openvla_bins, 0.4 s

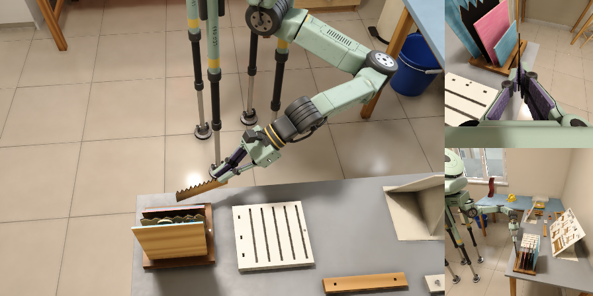R 2 68 965, -76 59 26, -40 -76 52, 4. Base. Camera 924, -1 -58 -81

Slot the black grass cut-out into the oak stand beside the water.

89 164 116 130 159 173 0 128 128 128
